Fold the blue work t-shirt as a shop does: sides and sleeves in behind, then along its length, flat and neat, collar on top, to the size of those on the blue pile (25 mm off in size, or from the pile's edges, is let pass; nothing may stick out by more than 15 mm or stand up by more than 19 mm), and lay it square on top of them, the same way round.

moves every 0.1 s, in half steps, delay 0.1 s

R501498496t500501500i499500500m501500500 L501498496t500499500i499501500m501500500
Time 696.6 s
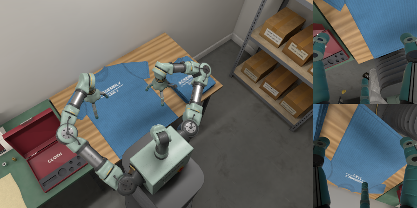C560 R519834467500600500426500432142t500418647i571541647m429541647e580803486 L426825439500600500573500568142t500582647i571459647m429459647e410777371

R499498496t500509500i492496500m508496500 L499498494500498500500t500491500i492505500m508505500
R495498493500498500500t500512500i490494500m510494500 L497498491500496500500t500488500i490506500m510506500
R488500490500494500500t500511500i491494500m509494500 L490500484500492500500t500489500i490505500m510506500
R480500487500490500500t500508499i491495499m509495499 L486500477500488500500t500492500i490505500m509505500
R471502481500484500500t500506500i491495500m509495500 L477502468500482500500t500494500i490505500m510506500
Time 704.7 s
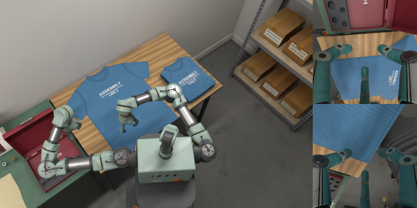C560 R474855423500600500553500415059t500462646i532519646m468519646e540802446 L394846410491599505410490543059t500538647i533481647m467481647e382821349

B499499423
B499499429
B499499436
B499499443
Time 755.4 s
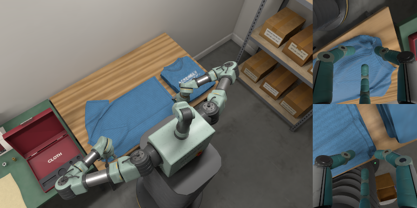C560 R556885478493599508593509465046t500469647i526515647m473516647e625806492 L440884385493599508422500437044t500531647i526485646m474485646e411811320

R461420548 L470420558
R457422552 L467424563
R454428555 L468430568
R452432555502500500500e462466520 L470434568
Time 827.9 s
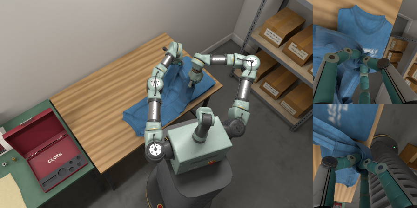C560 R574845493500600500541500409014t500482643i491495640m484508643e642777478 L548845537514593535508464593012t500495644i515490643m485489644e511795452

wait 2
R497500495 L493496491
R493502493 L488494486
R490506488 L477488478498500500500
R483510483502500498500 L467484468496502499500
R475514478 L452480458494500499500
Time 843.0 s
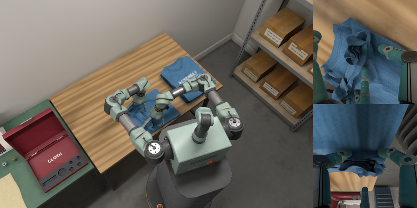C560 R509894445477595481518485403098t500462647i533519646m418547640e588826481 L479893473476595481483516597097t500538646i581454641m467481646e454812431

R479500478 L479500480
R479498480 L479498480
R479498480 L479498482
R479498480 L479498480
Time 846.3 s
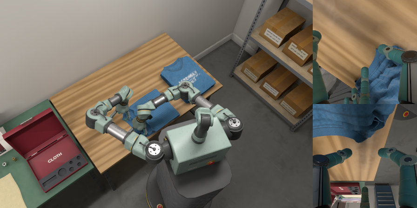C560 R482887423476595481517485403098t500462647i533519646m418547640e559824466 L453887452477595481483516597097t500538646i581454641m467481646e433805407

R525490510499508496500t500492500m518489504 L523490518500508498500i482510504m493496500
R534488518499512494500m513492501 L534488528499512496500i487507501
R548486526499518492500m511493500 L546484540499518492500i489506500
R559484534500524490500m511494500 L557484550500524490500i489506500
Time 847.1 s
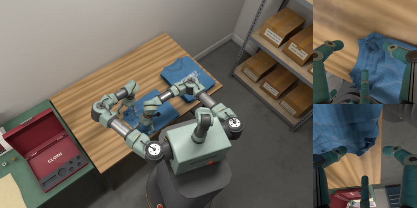C560 R495884431480597484497483401083t500452647i541524646m454527646e569821473 L466884464480597484503517599084t500548646i547473646m459476646e441804418

R585490551500536486500t500499500i501501500m502499500 L581488570500536488500t500501500i496503500
R583492550500536486500 L580492568500536488500i497502500
R582494552500536488500t500499500 L581494564500536488500t500501500m499499500
R581496552500536488500 L579496564500538488500
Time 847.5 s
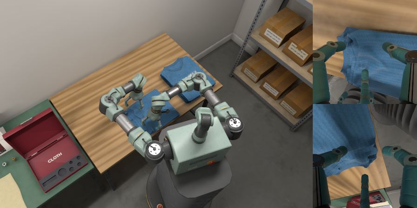C560 R509882440484598487476484404080t500453646i541524646m457525646e580819479 L479882476484598487524516596080t500548646i543475646m459477646e450804428

R580498554500536490500 L579498562502538488500
R580502554502536490500 L577502562502536490500
R580506554502536490500 L577506560502536490500
R579510552502536490500 L575508561501536492500
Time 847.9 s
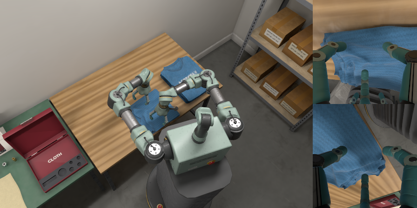C560 R522882450488599490456486412080t500452646i541524646m458525646e593818484 L492882487489599490545514588080t500548647i542476646m459476646e461805436

R579512552502536490500e575496513 L573510559501536492500
R575514551502536490500 L572512557503536492500
R571516550501534492500 L566516552503534492500
R561516545501532492500 L559516544503532492500
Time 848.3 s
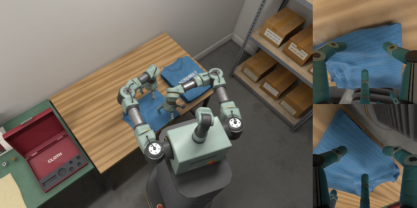C560 R535885459491599493438489423080t500452646i541524646m458525646e605818486 L504884498491599492563511577080t500548647i542476646m459476646e473807444

R553514537501526494500 L549514537503526494500
R542512527501520496500 L538510529503522496500
R529508519500514498500 L527508519502514498500
R518506511500510498500 L516506511500510498500
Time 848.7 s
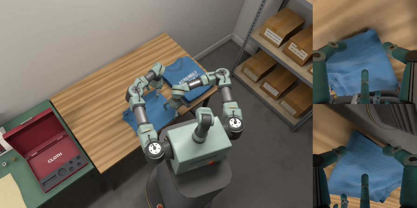C560 R544887466494600495425492434080t500452646i541524646m458525646e615819486 L513887505494600495575508566080t500548647i542476646m459476646e484811448

R509502506
hold
hold
R498496498
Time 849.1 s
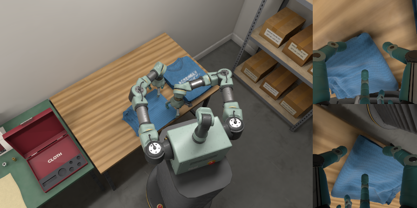C560 R547889468494600495423492437080t500452646i541524646m458525646e618819486 L515888507495600495578507563080t500548647i542476646m459476646e487812449

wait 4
R496498497 L497496495
hold
hold
hold
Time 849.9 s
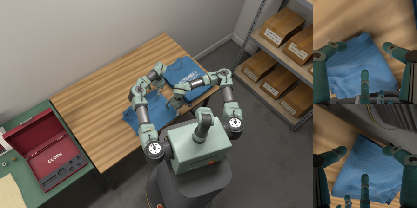C560 R546888468495600495423493437080t500452646i541524646m458525646e617819486 L515888507495600495578507563080t500548647i542476646m459476646e487812449

hold
Li488507501m511507501
Li493504503m507504503
Li493504503m507504503
Li491505502m509505502
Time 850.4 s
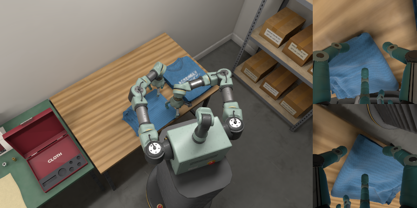C560 R546888468495600495423493437080t500452646i541524646m458525646e617819486 L515888507495600495578507563070t500548647i536479648m465480648e487812449

Li489506500m511506500
Li488507499m512507499
Li488507498m512507498
Li488507498m512507498
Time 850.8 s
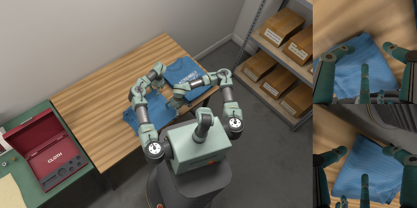C560 R546888468495600495423493437080t500452646i541524646m458525646e617819486 L515888507495600495578507563055t500548647i525485649m475486649e487812449

Li490506498m510506498
hold
hold
hold
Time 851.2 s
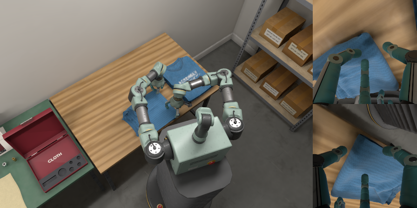C560 R546888468495600495423493437080t500452646i541524646m458525646e617819486 L515888507495600495578507563036t500548647i513492647m487493647e487812449

Ri492495500m508495500
Ri493495503m509495502
Ri493496503m507496503
Ri493496503m507496503
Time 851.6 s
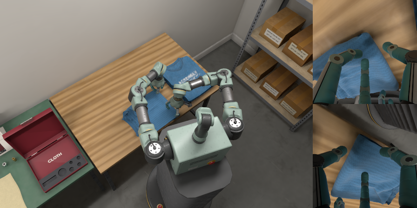C560 R546888468495600495423493437071t500452646i536520648m464521647e617819486 L515888507495600495578507563034t500548647i512493647m488493647e487812449

Ri490494501m509495501
Ri489493500m511493500
Ri488493499m512493499
Ri487493498m512493498
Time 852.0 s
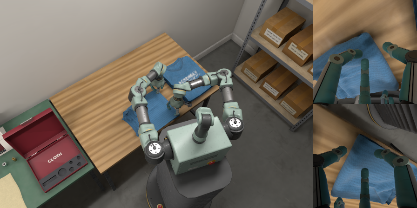C560 R546888468495600495423493437055t500452647i525514649m474515649e617819486 L515888507495600495578507563034t500548647i512493647m488493647e487812449

Ri488494497m512493497
Rm509495498
hold
hold
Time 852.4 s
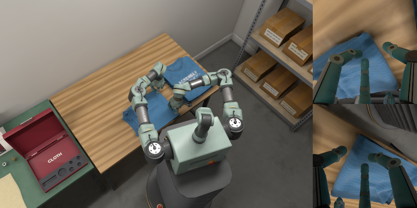C560 R546888468495600495423493437036t500452647i512508647m487508647e617819486 L515888507495600495578507563034t500548647i512493647m488493647e487812449

hold
L499500496
R500500498 L499502496
R500506498 L497506493
R500512498 L497510493
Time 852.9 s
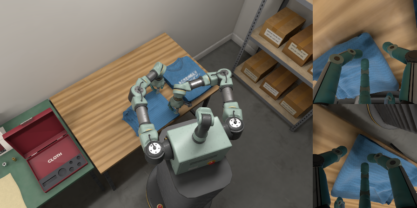C560 R546889468494600495423493437034t500452646i512507646m488507647e617819486 L515889507495600495578507563034t500548647i512493647m488493647e487812448

R500518498 L495516493
R498520498 L495520493
R499522496 L495522493
R499524496 L497524493
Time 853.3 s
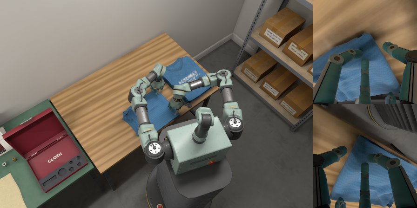C560 R546892468495600495423493437034t500452646i512507646m488507647e617821486 L514892506495600495578507563034t500548647i512493647m488493647e486813448

R501524496 L497524495
R500524498 L499524496
R500524498 L499524496
R498524498 L501524496
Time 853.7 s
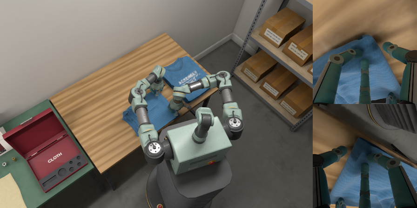C560 R546896468495600495423493437034t500452646i512507646m488507647e617824485 L514896506495600495578507563034t500548647i512493647m488494647e486816448

R498522498 L499522496
R498518498 L501516496
R499512496 L499512496
R501508496 L501508496
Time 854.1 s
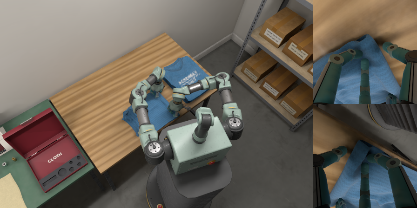C560 R546900468494600495423493437034t500452646i512507646m489506646e616827485 L514900506495600495578507563033t500548647i512493647m489494647e487819448

hold
R500504498
hold
R500502498
hold
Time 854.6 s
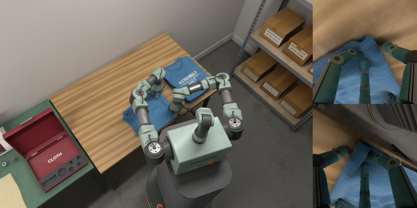C560 R546900468494600495423493437033t500452646i511507646m489506646e616827485 L514900506494600495578507563033t500548647i511493646m489494646e488820448

hold
R502502498498500502500 L501504496497500504500
R502502498497500504500 L501504496495500505500
R502502498495500507500 L500504498492500509500
R502502498495500507500 L500504498492500509500
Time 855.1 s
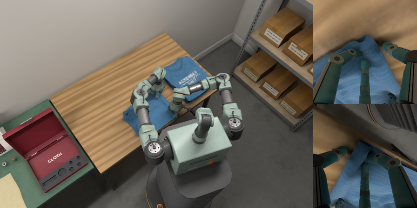C560 R546900468493600494423491437033t500452646i511507646m489506646e617828485 L514900506492600494577510563033t500548647i511493646m489494646e489819448

R502502498495500505500 L503504496495500507500
L501502496
hold
hold
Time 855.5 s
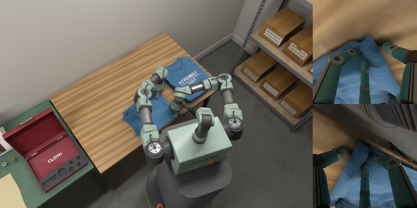C560 R546901468490599492423487437033t500452646i511507646m489506646e620829484 L514900506489599491577515562033t500548647i511493646m489493646e494820450

hold
Lt500481500
Lt500489504
Lt500481499
Lt500479496
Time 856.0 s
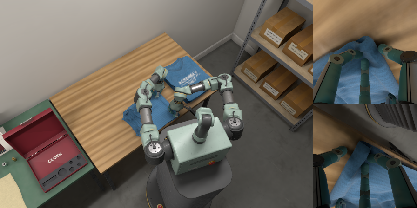C560 R546901468490599492423487437033t500452646i511507646m489506646e620829484 L514900506489599491577515562025t500536648i511493646m489494646e494820450

Lt500477494
Lt500480494
Lt500481494
Lt500481493
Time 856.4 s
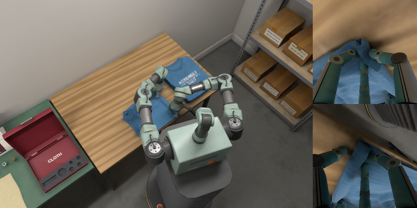C560 R546901468490599492423487437033t500452646i511507646m489506646e620829484 L514900506489599491577515562014t500517645i511491647m489491647e494819450

Lt500481492
Lt500480491
Lt500481490
hold
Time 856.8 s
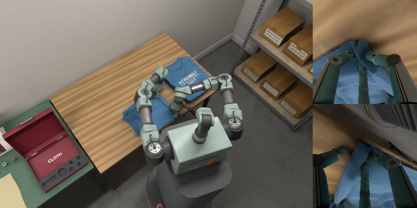C560 R546901468490599492423487437033t500452646i511507646m489506646e620829484 L514900506489599491577515562013t500509645i511486647m489488647e494819450

hold
Rt500518501
Rt500511504
Rt500519499
Rt500522496
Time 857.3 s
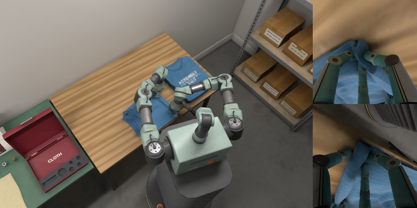C560 R546900468490599492423487437026t500464648i511507646m489506646e620829484 L514900506489599491577515562013t500507644i511485647m489486648e494819450

Rt500524494
Rt500520494
Rt500519493
Rt500519492
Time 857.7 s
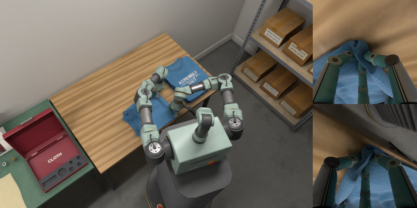C560 R546900468490599492423487437012t500485645i511509646m490508646e620829484 L514900506489599491577515562013t500507644i511485647m489486648e494819450

Rt500519492
Rt500519491
R499502496
hold
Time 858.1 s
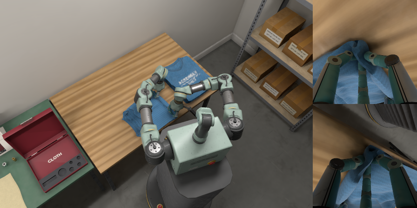C560 R546901468490599492423487437011t500492644i511513647m490512647e620829484 L514900506489599491577515562013t500507644i511485647m489486648e494819450

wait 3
R499498496 L495502495
R497494495 L495498495
R497486493 L497488495
R495476493 L497480495502500498500
R495464493500500498500 L498466498503500496500
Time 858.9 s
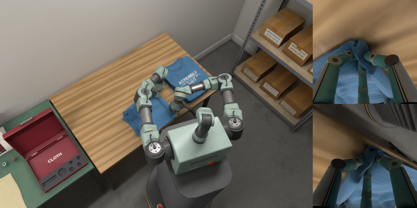C560 R546900468490599492423487438012t500494644i511514647m489514647e620828484 L514899506489599491577515562013t500507644i511485647m489486648e494819450

R495452495 L498454498503500494500
R495442495503500496500 L498442498503500494500
R495434495 L497434495505500495500
R495428495503500496500 L495426495
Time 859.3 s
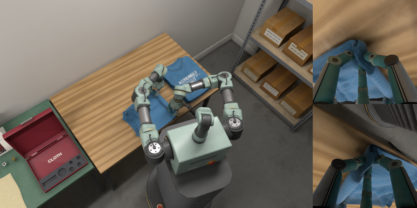C560 R545893468491599492423488438012t500494644i511514647m489514647e619824485 L514894506491599492577512562013t500506644i512485648m488485648e491815449

R492424497503500494500 L493422495503500496500
R492422497503500494500 L491420494503500496500
R492422497503500494500e479436507 L491420494503500494500
R491422494503500494500e483436505 L489422492
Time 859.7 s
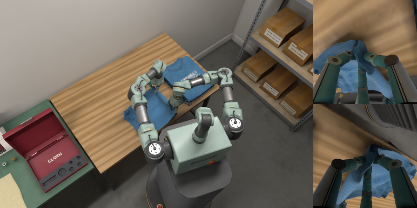C560 R544882467493600494423491437012t500494644i511514647m489514647e616816487 L513882506493600494578509562013t500506644i512485648m488485648e486806448

R489422494505500495500 L489422492503500494500
R487420494 L487420492503500496500
R487422494505500495500 L485422493505500495500
R485422491 L485424491
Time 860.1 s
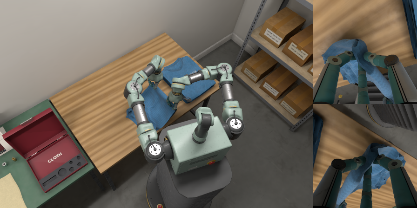C560 R543869467496600496422494437012t500494644i511514647m489514647e613805487 L511869506495600496578506563013t500506644i512485648m488485648e481798446

R483422491503500494500 L483422493505500495500
R481422491503500496500 L483422491
R483422493503500496500 L481422491
R483422491 L483422491500500498500e492464487
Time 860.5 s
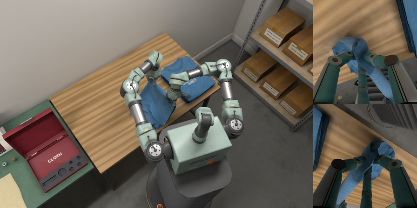C560 R540857466498600498422497437012t500494644i511514647m489514647e609796486 L509857505498600498578503563013t500506644i512485648m488485648e477790444

R483424491502500498500 L483422491500500498500e492468487
R483426491502500498500 L483424491e494468487
R481428493 L481428491502500498500
R485436493 L483436491
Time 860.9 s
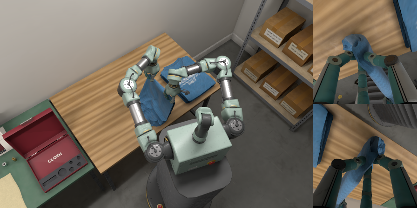C560 R537844465499600499422499437012t500494644i511514647m489514647e605787485 L506844504499600499578501563013t500506644i512485648m488485648e475784441

R485442493500500498500 L487442492
R489452492 L489452494
R491462494 L491460494
R495472495 L493472495
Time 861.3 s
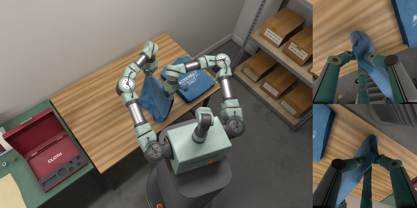C560 R535834464500600500422500437012t500494644i511514647m489514647e602780483 L503834503500600500578500563013t500506644i512485648m488485648e474778439

R496482497 L497482495
L499490496
R500494498
hold
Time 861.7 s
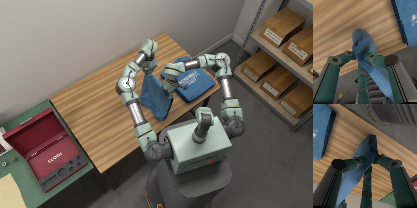C560 R534831464500600499422500437012t500494644i511514647m489514647e601777482 L502831503500600500578500563013t500506644i512485648m488485648e474776438

hold
hold
hold
R503498496 L503498496
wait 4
R502494498 L503494496
R500492498 L503490496
R501484496 L501484496
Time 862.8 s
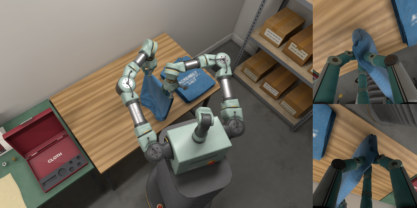C560 R534831464500600499422500437012t500494644i511514647m489514647e601777482 L503831503500600500578501563013t500506644i512485648m488485648e474776438

R499478496 L499478496
R499470496 L496470497
R498462498 L496462497500498498500
R498454500502498500500 L496454497
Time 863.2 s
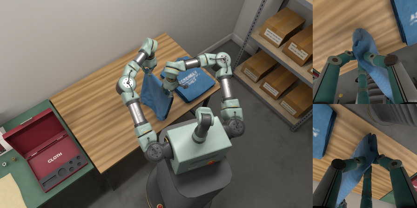C560 R534828464500600499422500437012t500494644i511514647m489514647e601775481 L502828503500600500578500563013t500506644i512485648m488485648e474774438

R498450502502498498500 L496450497502498498500
R495446503 L494444499502498498500
R497444506503498496500 L492442501502496498500
R498442510503494496500 L489442502503494496500
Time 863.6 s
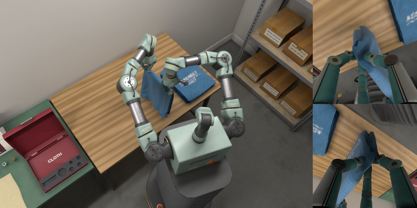C560 R533820465501600500423501436012t500494644i511514647m489514647e601770479 L501820503501600500577499564013t500506644i512485648m488485648e476770437

R502442514505490497500 L487444504505490497500
R506444523505484495500 L485446504505484495500
R509446530507478493500 L483446503507478493500
R512452538510474491500 L481450505508474491500
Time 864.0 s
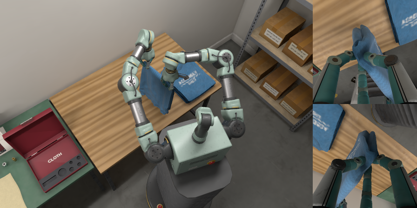C560 R533811468503600503427504432012t500494644i511514647m489514648e600762475 L499811504503600503573496568013t500506644i512485648m488485648e478766436

R513456543510470491500 L479456505510470491500
R514466547512470492500 L477466504510470491500
R514472551512468492500 L479472505512468492500
R513478555513468492500 L481478507513468492500
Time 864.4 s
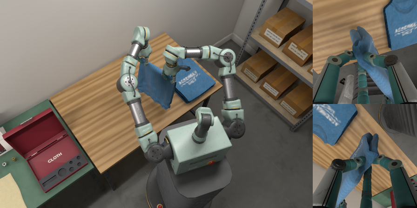C560 R535805474507599508438510422012t500495644i511514647m488514648e601755471 L496804506507599508562490578013t500506644i512485648m489485648e477763434

R512480559513466492500 L482480509513466492500
R512482563515466492500 L482482511515464492500
R511484567518464491500 L484486511516464490500
R510486573520462491500 L484488511518462491500
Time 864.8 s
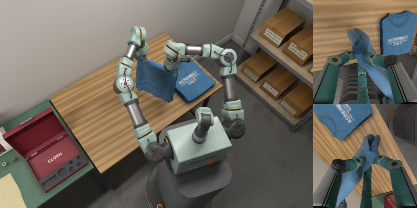C560 R537801486509598518457520412012t500495644i511514647m488515648e601752468 L492801508509598518543480588013t500505644i513485648m489485648e473763432

R510488575519462493500 L486488512519462493500
R509492579519462495500 L488490512519462495500
R509494579519462495500 L491492515519464495500
R507496580521464497500 L495494517519464495500
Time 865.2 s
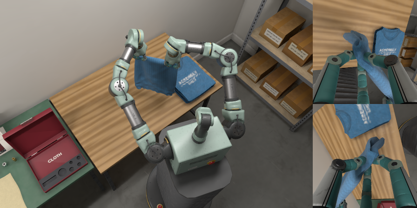C560 R538800499508595530478531407012t500495644i511514647m487515648e602751468 L489800511507595530522469593013t500505644i513485648m489485648e467764429

R505496580521464497500 L497496518521464497500
R503498580520466499500 L497498518520464499500
R501498579520464499500 L499498520520466499500
R501498581520466501500 L501498520520466499500
